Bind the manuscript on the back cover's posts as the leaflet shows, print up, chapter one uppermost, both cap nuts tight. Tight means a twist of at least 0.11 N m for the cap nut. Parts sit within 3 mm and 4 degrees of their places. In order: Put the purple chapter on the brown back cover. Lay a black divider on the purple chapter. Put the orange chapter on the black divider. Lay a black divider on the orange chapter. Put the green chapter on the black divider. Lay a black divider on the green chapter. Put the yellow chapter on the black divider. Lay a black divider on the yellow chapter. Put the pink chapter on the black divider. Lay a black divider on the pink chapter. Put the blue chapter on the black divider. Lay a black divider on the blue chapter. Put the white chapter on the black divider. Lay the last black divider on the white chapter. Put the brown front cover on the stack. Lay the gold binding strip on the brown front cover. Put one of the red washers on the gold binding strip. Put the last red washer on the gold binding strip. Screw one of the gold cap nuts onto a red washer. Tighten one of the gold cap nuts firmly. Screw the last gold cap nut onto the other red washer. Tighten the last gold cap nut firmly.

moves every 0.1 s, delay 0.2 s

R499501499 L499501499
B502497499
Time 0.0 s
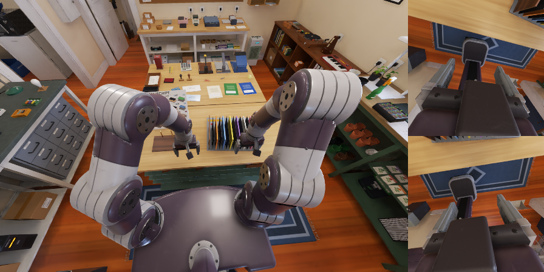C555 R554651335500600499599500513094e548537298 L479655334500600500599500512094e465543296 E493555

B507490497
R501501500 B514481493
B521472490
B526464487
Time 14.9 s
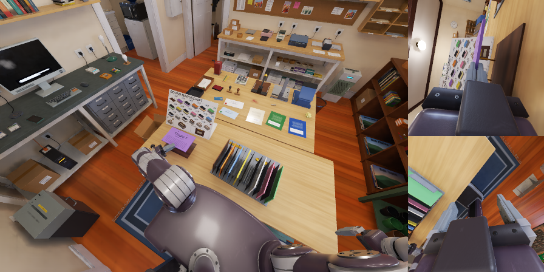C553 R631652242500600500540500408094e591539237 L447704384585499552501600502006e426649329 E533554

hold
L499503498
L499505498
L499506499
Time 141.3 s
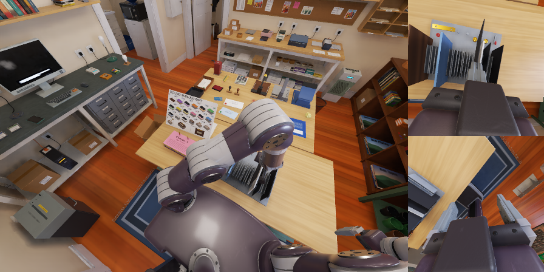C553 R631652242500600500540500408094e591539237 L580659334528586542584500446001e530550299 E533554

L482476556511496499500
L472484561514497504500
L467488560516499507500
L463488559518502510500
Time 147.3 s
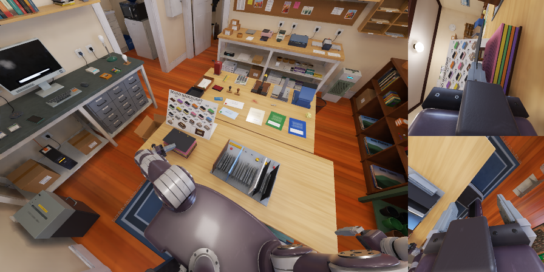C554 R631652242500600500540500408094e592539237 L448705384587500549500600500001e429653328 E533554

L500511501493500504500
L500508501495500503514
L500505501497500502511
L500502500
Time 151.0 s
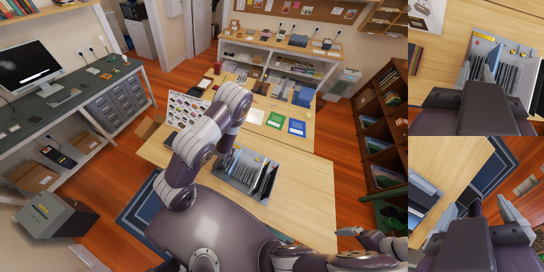C553 R631653242500600500540500408094e590540237 L536674358525582552590499457030e521558324 E533554

L504510478497507503500e503500486
L500509491498504502500e502501496
L499506498e499499500
Le498497500
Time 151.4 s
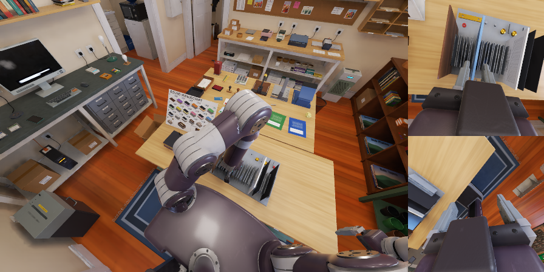C553 R631652242500600500540500408094e590539238 L543673338527586543585500447030e527556312 E533554

hold
hold
L499501500
hold
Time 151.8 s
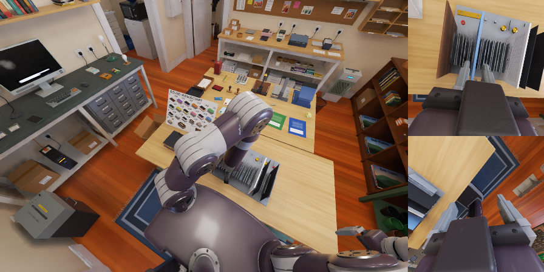C553 R631652242500600500540500408094e590539237 L543675337527587542584500446030e528557312 E533554

hold
L498501501
hold
L498501500
hold
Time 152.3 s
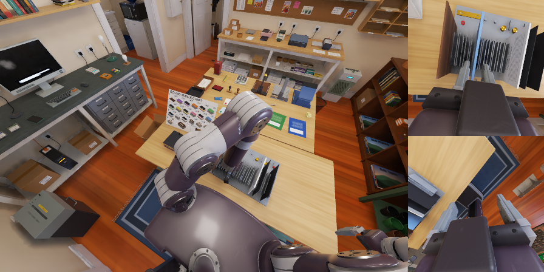C553 R631652242500600500540500408094e590539237 L543675338527587542584500446030e527557312 E533554

hold
L508518514500500500487
L517534528
L519537531
L516533526
L509522515
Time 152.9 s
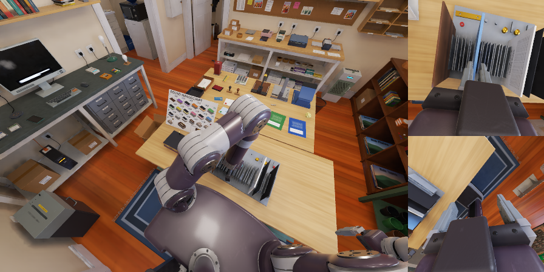C553 R631652242500600500540500408094e591539238 L547682344527587542584500446017e531564318 E533554

L503510505500500499483
hold
hold
hold
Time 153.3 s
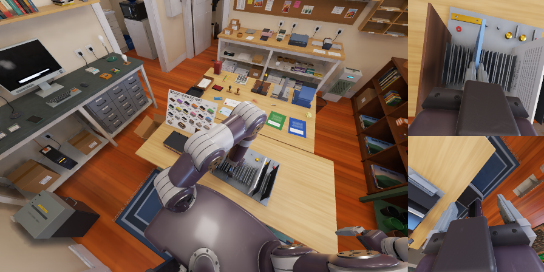C554 R631652242500600500540500408094e590539237 L552692351527587542584500446007e533574323 E533554

hold
hold
hold
L499488501
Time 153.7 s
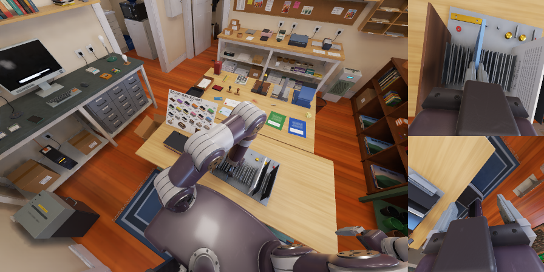C553 R631652242500600500540500408094e590539237 L552692351527587542584500446007e534574324 E533554

L499473500
L499456500
L499444500
L499438500
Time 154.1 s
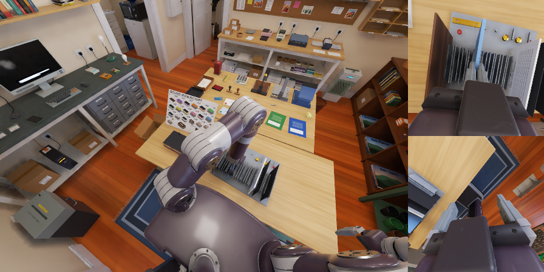C554 R631652242500600500540500408094e590539237 L551684351527587542584500446007e531568322 E533554

L500438501501500499500
L504440510504499496500
L507444522508498492500
L498454536510496492500
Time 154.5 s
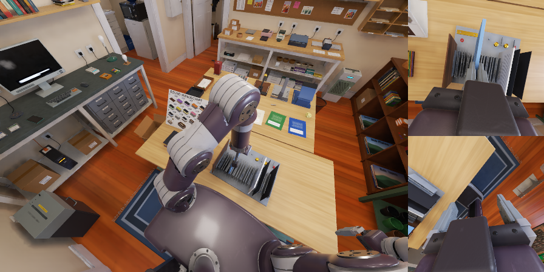C553 R631652242500600500540500408094e590539237 L552657352528586543584499446007e517547312 E533554

L485465547511493495500
L471478552512493499500
L462487552512495502500
L456493549512498506500
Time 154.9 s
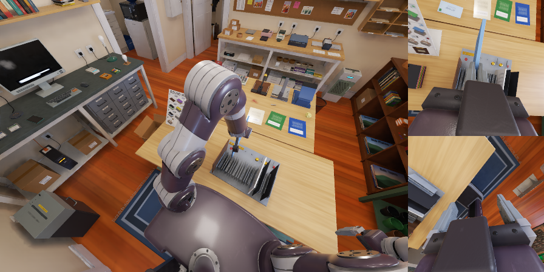C553 R631652242500600500540500408094e590539237 L549638369532576557587500452007e505538309 E533554

L452497545513500510500
L448501540514502512500
L446504536513504513500
L444509530512506514500
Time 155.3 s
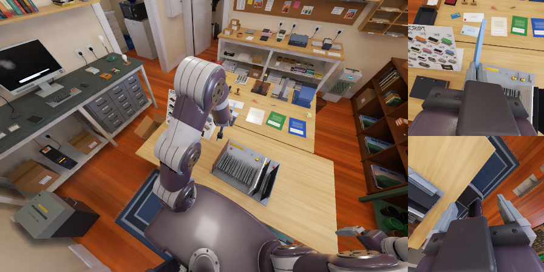C554 R631652242500600500540500408094e591539237 L533635387524569568587515454007e499539316 E533554

L442513526511508515500
L442518520510510515500
L443523513509512514500
L446527509510516512500
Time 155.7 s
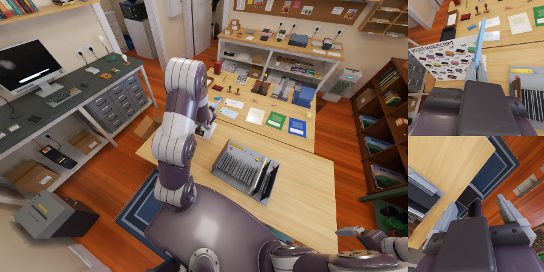C554 R631652242500600500540500408094e590539237 L509638401519560578577541450007e490543327 E533554

L449530506512519510500
L453528504516521506500
L454523502521523503500
L453517497526524502500
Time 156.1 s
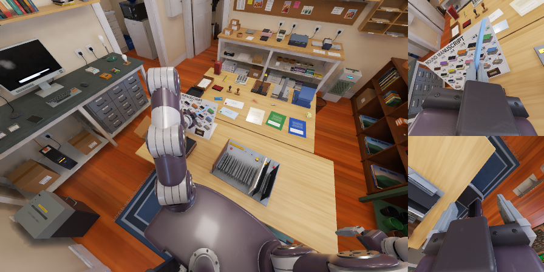C554 R631652242500600500540500408094e591539237 L484651406531549581550564442007e472555340 E533554

L452514491530524501500
L453517480531523502500
L456522469529521503500
L462529463525519504500
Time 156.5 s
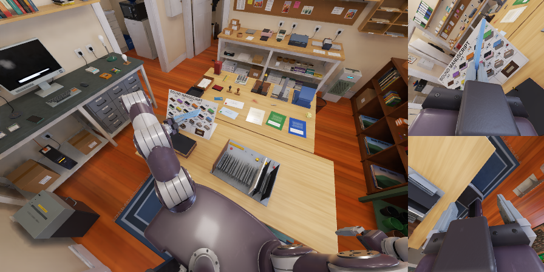C554 R631652242500600500540500408094e591539237 L464659404562517577528586458007e441580346 E533554

L470536462521517505500
L477545469517513507500
L484552480514509508500
L494549490511506507500
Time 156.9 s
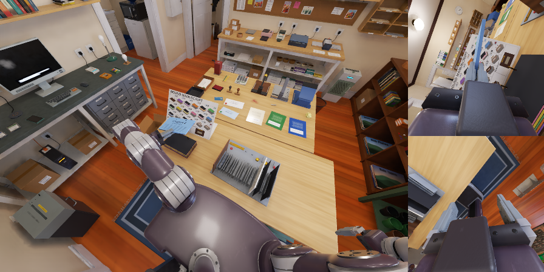C554 R631651242500600500540500408094e591539237 L448672388582498558513598485007e422609338 E533554

L502540498507504506500
L505527502504502505500
L505515502502501503500
L503506501501500501500
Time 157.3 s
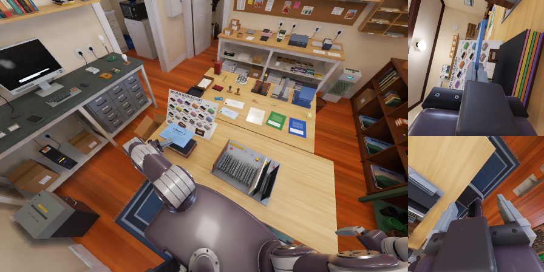C554 R631651242500600500540500408094e591539237 L446690384587498549503600498007e422634333 E533554

hold
hold
L500500500501500500500
hold
hold
